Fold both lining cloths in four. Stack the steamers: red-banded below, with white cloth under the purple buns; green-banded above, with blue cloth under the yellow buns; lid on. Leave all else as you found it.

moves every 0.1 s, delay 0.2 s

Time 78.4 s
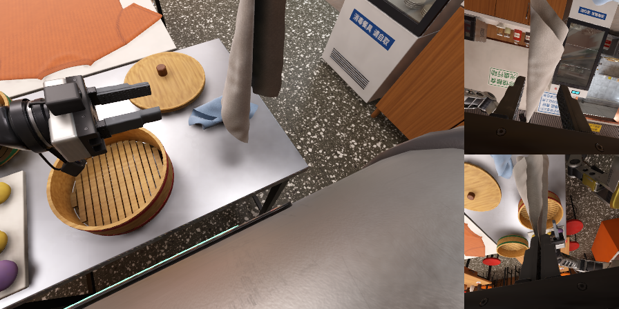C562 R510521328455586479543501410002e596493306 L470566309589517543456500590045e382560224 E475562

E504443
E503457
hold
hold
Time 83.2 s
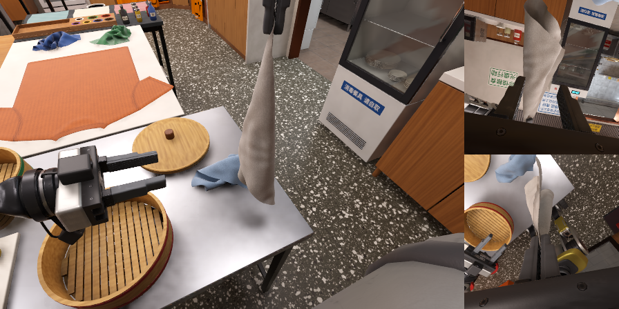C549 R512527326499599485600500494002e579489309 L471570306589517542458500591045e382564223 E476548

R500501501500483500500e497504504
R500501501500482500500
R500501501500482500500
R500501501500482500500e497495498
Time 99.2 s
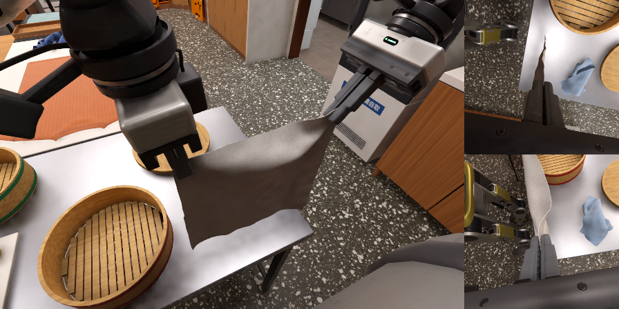C549 R537555317444579474458500591002e617535283 L484555292509599505458499591002e411520275 E476548

hold
R501501500 L501500500
R505503498 L505503498
R510507495 L509507494
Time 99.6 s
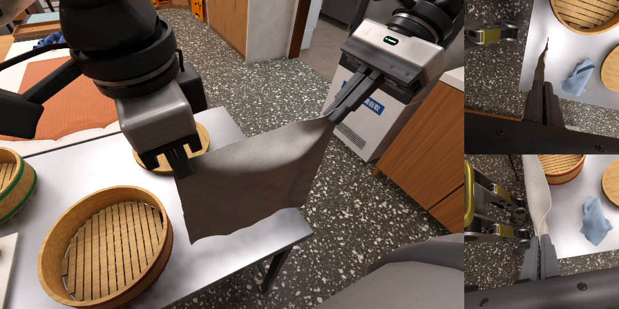C549 R537555317444579474458500591002e617534283 L484555292509599505458499591002e411520275 E476548

R515511492e505516483 L513510491e508500504
R518513491 L516512491
R519515492 L517514491
R517516493 L515515492
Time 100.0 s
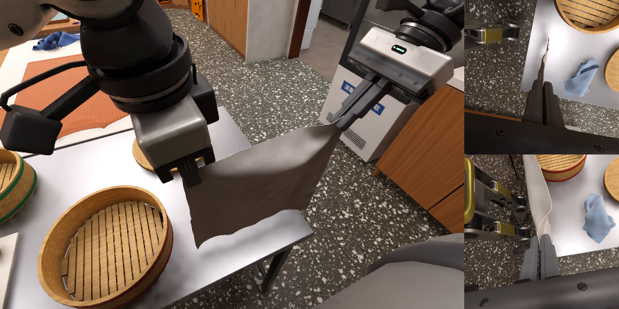C549 R541558315444579474458500591002e618539279 L488558290509599505458499591002e413520276 E476548

R515515494 L513515494
R512514496 L510514496
R509514499 L508513498
R506513501 L506512499
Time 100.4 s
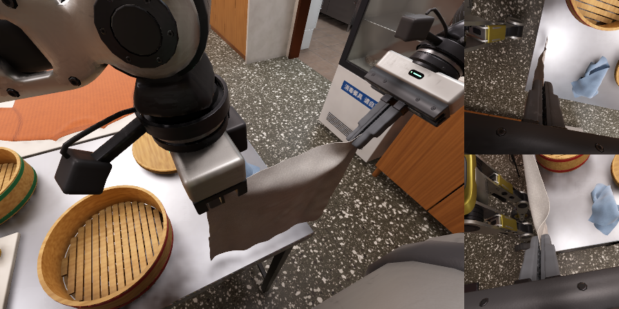C549 R549565312444579474458500591002e619547271 L494564287509599505458499591002e418522279 E476548

R503513502 L503512502
R500512504 L499512504
R498510506 L497511506
R496509508 L496510508
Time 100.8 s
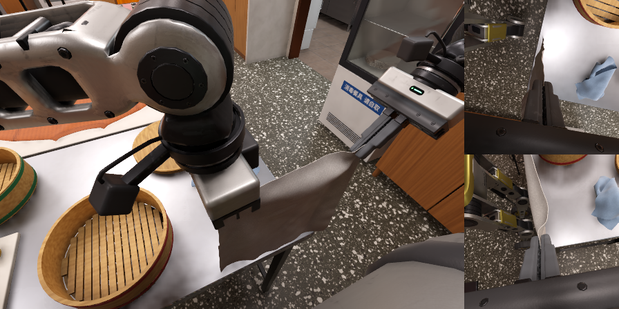C549 R552570312444579474458500591002e619549268 L497570286509599505458499591002e420525280 E476548

R495508510 L495508510
R495508511 L495507511
R495507511 L495507511
R495507511 L494507511
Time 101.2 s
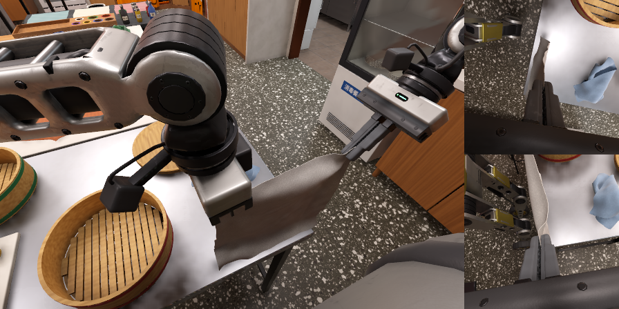C549 R550575315444579474458500591002e619548271 L495574290509599505458500591002e419528279 E476548

R494508512 L494508512
R494510513 L494510512
R494512513 L494512512
R494513513 L494513513
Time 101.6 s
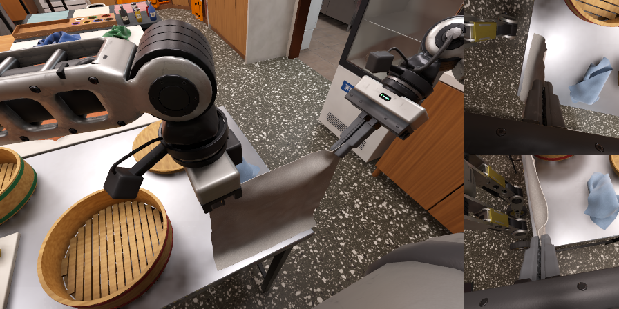C549 R548578320444579474458500591002e619544275 L493577295509599505458500591002e417530278 E476548

R494513513 L494513513
R494514513 L494514514500500500500
R494514513 L494514513
R494514513 L493514513
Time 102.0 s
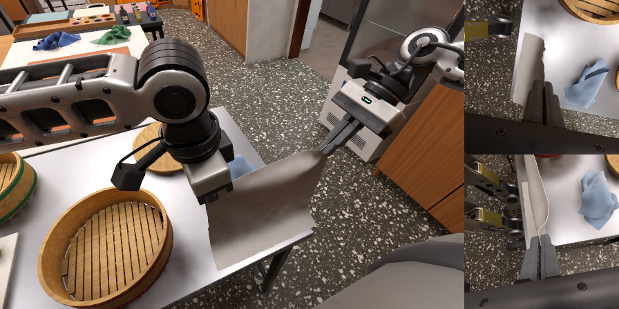C549 R545584326444579474458500591002e618538281 L491583300509599505458500591002e416533278 E476548

R494514513 L494514513
R494514513 L494514512
R494514513 L494514512
R494514512 L494514513
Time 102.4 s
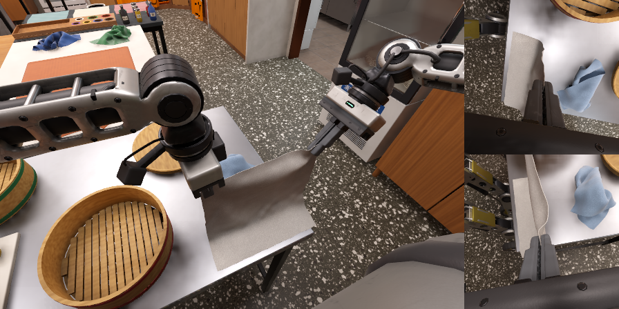C549 R543590331444579474458500591002e615530289 L488589306509599505458500591002e416536277 E476548

R494514512 L495514512
R495513512e484486519 L495514512
R495513512e482487520 L494514512
R495513513e481490520 L494513512
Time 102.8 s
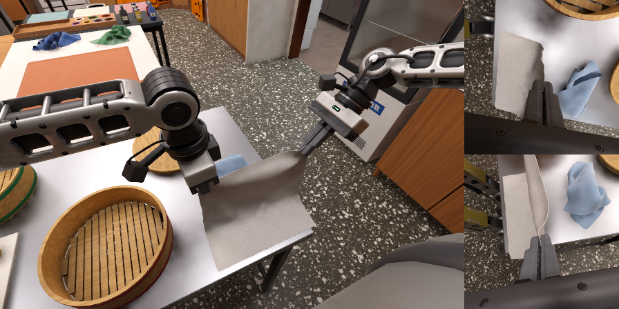C549 R540596337444579474458500591002e609523298 L485595311509599504458500591002e416539277 E476548

R495514511e481491518 L495513511
R495513510e483494515 L495512510
R496510508e487499512 L496510508
R497507506e491500508 L497507506
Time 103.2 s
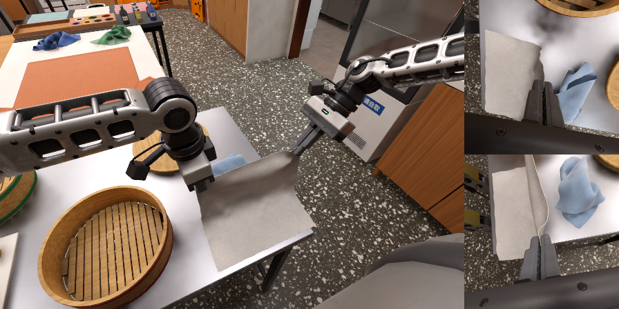C549 R538602342444579474458500591002e601518306 L483601317509599504458500591002e416542277 E476548

Re494498505 L499504503
R500501501
hold
hold
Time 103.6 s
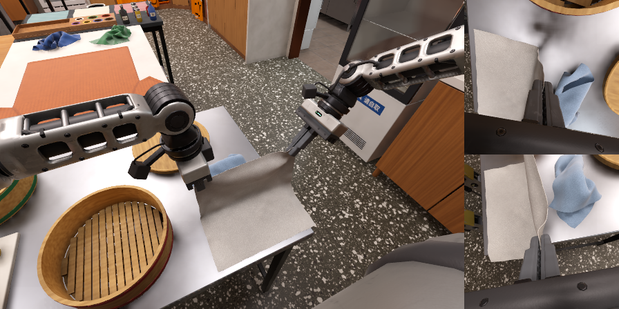C549 R536605344444579474458500591002e596517310 L482605319509599505458500591002e417544277 E476548

hold
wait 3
R500501497501500501500 L500501497
R500503494e503499497 L500503494501500501500
R501505491502500501500e502496497 L500505491502500501500
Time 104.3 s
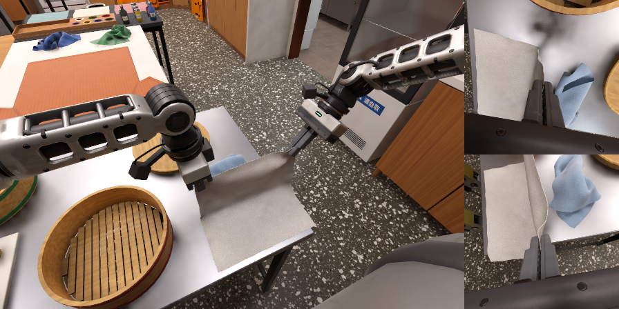C549 R537605345444579474458500591002e596517310 L482605319509599505458500591002e417544277 E476548

R501506489503500501500e506497494 L500506489503500501500
R502506487504500502500e510500491 L501507487503500501500
R503507487504500502500e513505489 L503507486504500502500
R504508487504500502500e513505488 L504507486504500502500
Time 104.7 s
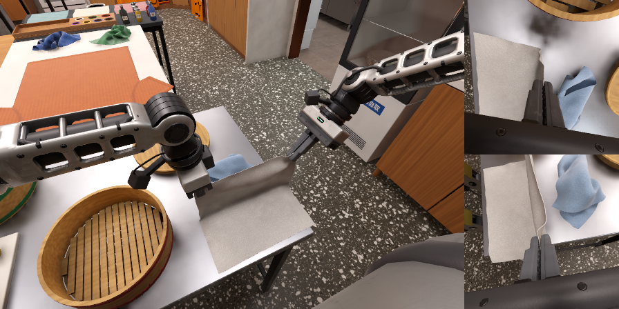C549 R537607341443579476458497591002e598516309 L482606316508599508458497591002e415544276 E476548

R505508487504501502500e513506487 L505508487504500502500e500499500
R506507487504500502500e514507486 L505508487504500502500
R506507487504500502500e515508484 L506507487504501502500
R506508488504500502500 L506508487504501502500
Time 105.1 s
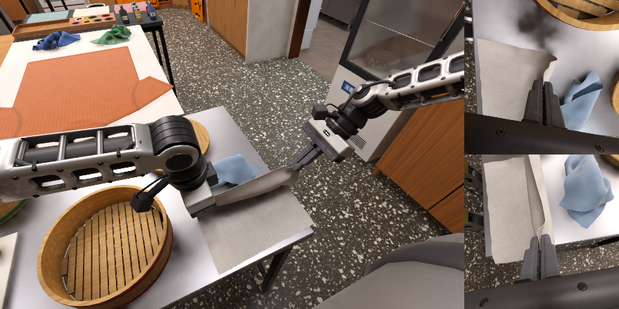C549 R538610335441578482458490590002e604518303 L483610310505599514458490590002e414545275 E476548

R506508488504500502500 L507508488505500503500
R507509488505500502500 L507508488505500503500
R506509488505500502500 L506509488504500502500
R505510488504500502500 L505510489504500502500
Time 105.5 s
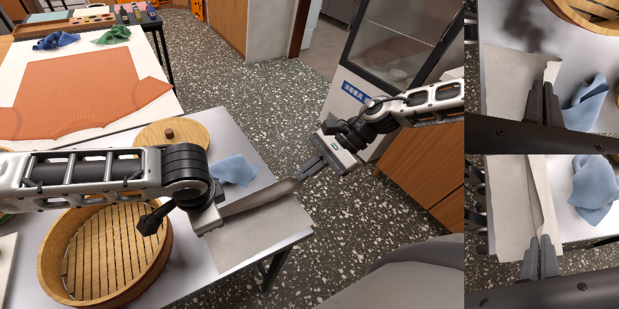C549 R541613330438577486459483589002e610522297 L486613304502598520459482589002e416546276 E476548

R504510489504500502500 L505510490505500502500
R505511490505500502500 L505511489505500502500
R506512490505500502500 L505512489505500502500
R505512490505500502500 L504512490505500503500
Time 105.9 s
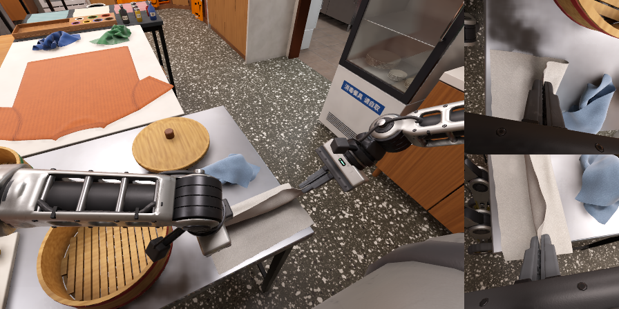C549 R543617325436576492459475588002e614525291 L488617300499596527460475588002e419549276 E476548

R504512490505500502500 L504512491505500503500
R504512491505500502500 L504512491505500502500
R504513492505500502500 L504512491505500502500
R504512493505500502500 L504512492504500502500
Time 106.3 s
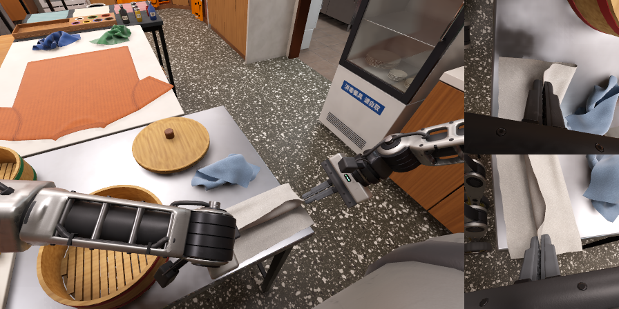C549 R545623320434575498460467586002e614526289 L490622295496594534461467586002e423553276 E476548

R504511493504500502500 L503511493504500502500
R503509494503500502500 L503509495503500502500
R501507496503500501500 L502507497503500501500
R501504498 L501504498
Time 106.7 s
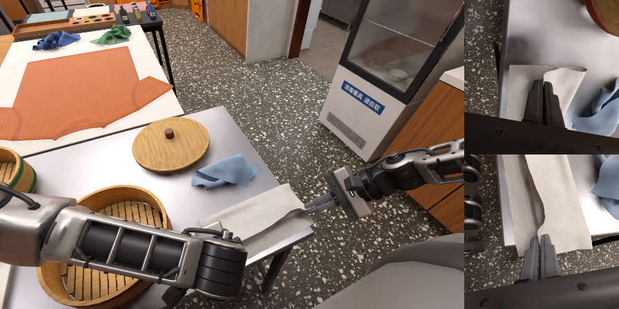C549 R547628317431573503461460583002e615529288 L492627292493591540462460583002e427557276 E476548

hold
R500500500
hold
hold
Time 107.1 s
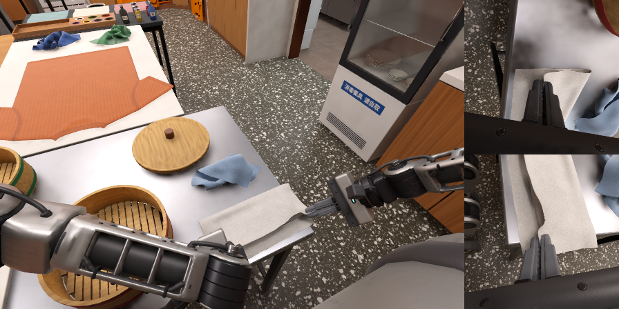C549 R547630316431572505462458582002e616530287 L492629291492590543462458582002e428559276 E476548

hold
R500502500 L500502500
R500504500500500501500 L500504498
R500504500 L501505497
R501504499 L502505498
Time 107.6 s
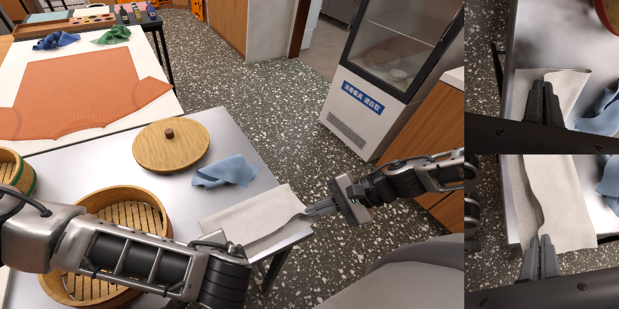C549 R547630316431572505462458582002e616530287 L492629291492590543462458582002e428559276 E476548

R500504499 L501505498
R500504499 L501505497
R500503500
hold
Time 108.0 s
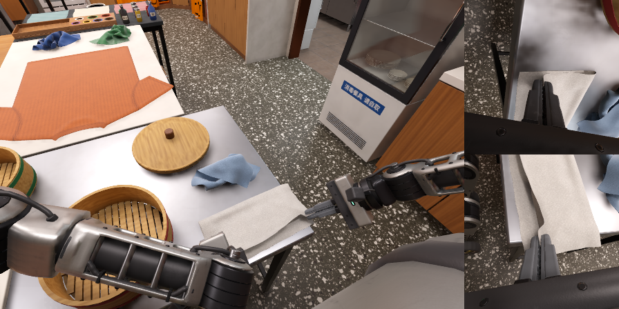C549 R548632315430571505462458582002e616532287 L493631290492590543462458582002e429560275 E476548

hold
R500500500500500499522 L500500500500500500522
hold
R500500500500500500500
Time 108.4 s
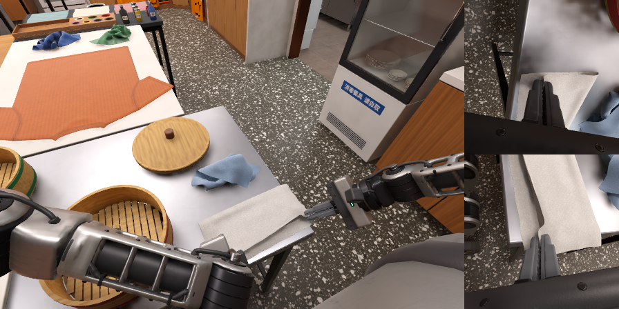C549 R547632315430571505462457582002e616533286 L493632289492590543462458582002e429561275 E476548

hold
hold
hold
hold
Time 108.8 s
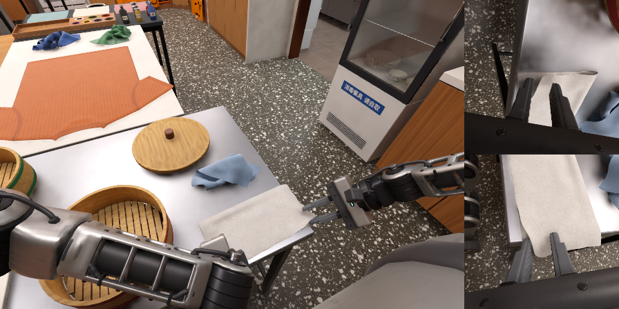C549 R548633315430572505462458582024e616533286 L493632289492590543462458582023e429561275 E476548

hold
R503497500500500500504 L501498498500500500505
R506494499 L501495496500500500504
R508492499 L502492495e503495502
R509491498 L502490495
R510490499 L501488494
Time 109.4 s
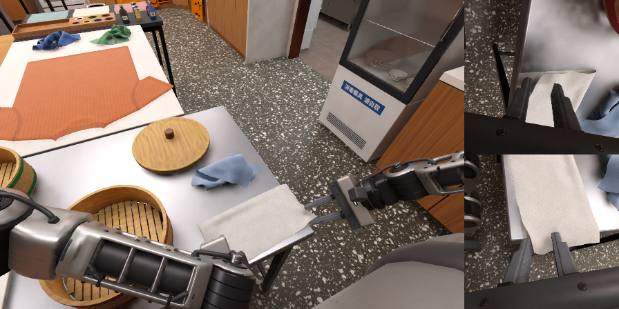C549 R549631315430572505462458582028e616531287 L494631288492590543462458582027e429561275 E476548

R510490500499500500504 L500485494500500500505
R509491503496503500500e502491495 L498483495498500500500
R508493504490507499500 L496481497496500500503
R506493506486509498500 L494480497496500499500
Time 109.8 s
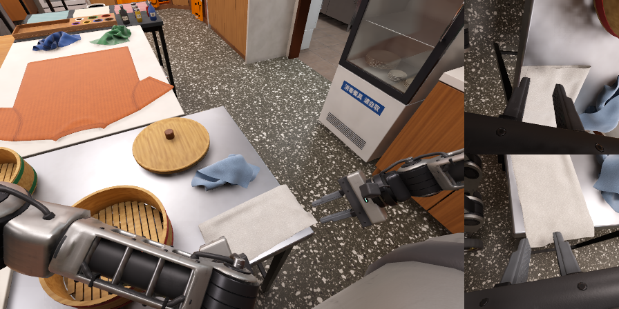C549 R553627315430572504462459583032e616525287 L494625285492590543462458582032e430559276 E476548

R507494505485509498500 L492478498496500499503
R507495506486510498500 L490478499495499499500
R507495506485510498504 L489477500495499499503
R506495506485510498500 L487476501495500499500
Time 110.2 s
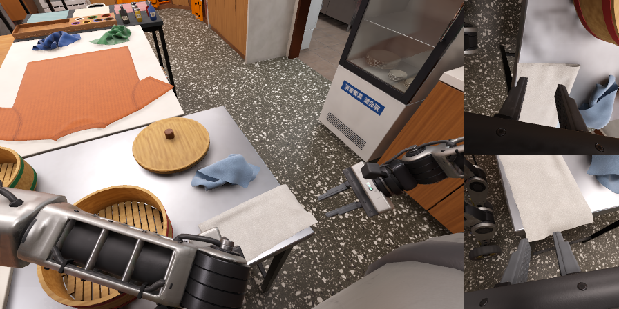C549 R557624317432574499473477594032e615522287 L491616284493593537461464585039e425554277 E476548

R506495506485510498500 L486476502495500500500
R506496506486510498500 L485477502495500500500e482482497
R506496505486510498503 L484477501495500499505e481481495
R505497505485509498500 L483478501495499499500e479484493
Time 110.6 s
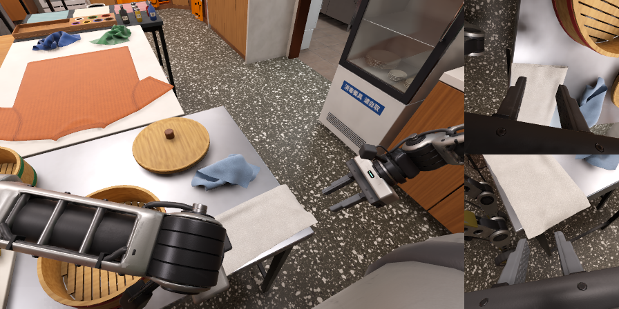C549 R559622320434574492488500599036e615521288 L485605285494595529461471587042e418548276 E476548

R505497505485509498500 L482480502495499499503
R504498504485510498500 L482483502495500499500
R502498503486510498500 L481485501495500499504
R502499502486510498500 L480488500496500499500
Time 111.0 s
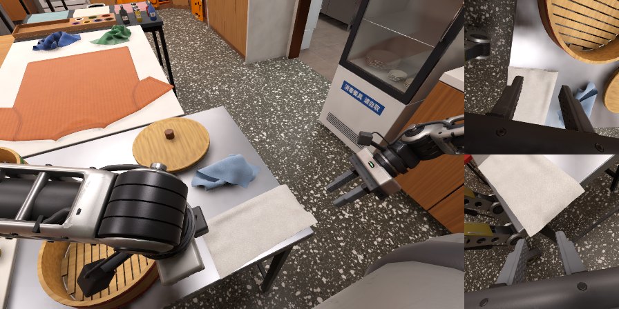C549 R562620322434574485502522598039e614523289 L478596285496597522460478589050e409541273 E476548

R501500503485510498504 L479490500496499500504
R500501503485510498500 L478491500496499500500
R500501503486510498500 L476491499497500499505
R499501503486510498497 L473491498497500499500
